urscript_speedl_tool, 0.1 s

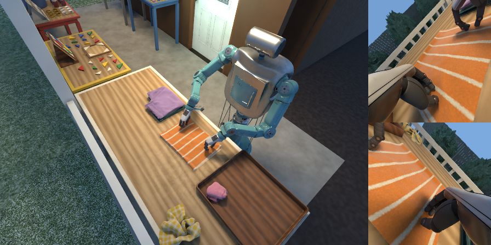R 49 1150 925, -1 100 0, -66 -1 -75, 16, tips 15 32 124, 21 63 125, 4 62 125. L 225 1150 729, -1 100 0, 94 1 34, 16, tips 15 -31 124, 21 -63 126, 4 -62 126. Base. Camera 1970, 3 77 64, 100 -4 0

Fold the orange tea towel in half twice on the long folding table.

speedl(in_tool([0.000, 0.000, 0.000, 0.00, 0.00, 0.00]), a=5) # right
rq_move(212) # right
set_thumb([0.000, 0.000, 0.000]) # right
set_index([0.000, 0.000, 0.000]) # right
set_middle([0.000, 0.000, 0.000]) # right
speedl(in_tool([0.002, -0.005, 0.004, 0.00, 0.00, 0.00]), a=5) # left
rq_move(212) # left
set_thumb([0.000, 0.000, 0.000]) # left
set_index([0.000, 0.000, 0.000]) # left
set_middle([0.000, 0.000, 0.000]) # left
set_base([0.000, 0.000, 0.00])
